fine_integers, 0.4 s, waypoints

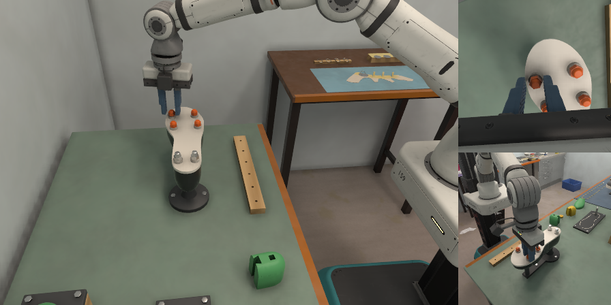R 731 -231 939, 1 -1 -100, -99 16 -1, 24. Camera 666 557 1404, -9 -79 -61, -100 9 2
73126,-23119,93882,-20342,23928,-161,2422

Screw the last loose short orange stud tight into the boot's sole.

73164,-23088,93839,-26954,16168,-99,22
